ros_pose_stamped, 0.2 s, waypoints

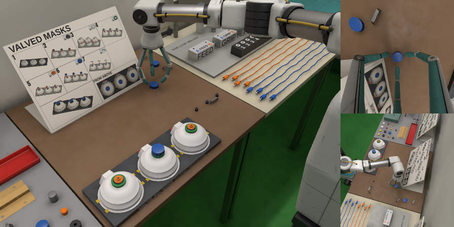R 737 -239 38, 0 0 -100, -83 56 0, 52, tips 0 -32 200, 28 16 199, -28 16 199. Base. Camera 11 396 719, 53 -53 -67, -71 -71 0
pose: {position: {x: 0.7366, y: -0.2393, z: 0.0376}, orientation: {x: 0.468, y: -0.884, z: 0.001, w: 0.002}}
gripper: {position: 0.0517}
thumb: {thumb_x: 0.0000, thumb_y: -0.0325, thumb_z: 0.1996}
index: {index_x: 0.0276, index_y: 0.0163, index_z: 0.1993}
middle: {middle_x: -0.0276, middle_y: 0.0164, middle_z: 0.1991}
base: {forward: 0.0000, left: 0.0000, turn_left: 0.000}

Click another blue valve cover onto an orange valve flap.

pose: {position: {x: 0.7367, y: -0.2389, z: 0.0265}, orientation: {x: 0.468, y: -0.884, z: 0.001, w: 0.001}}
gripper: {position: 0.0433}
thumb: {thumb_x: 0.0000, thumb_y: -0.0275, thumb_z: 0.1996}
index: {index_x: 0.0236, index_y: 0.0133, index_z: 0.1993}
middle: {middle_x: -0.0246, middle_y: 0.0144, middle_z: 0.1991}
base: {forward: 0.0000, left: -0.0001, turn_left: 0.000}
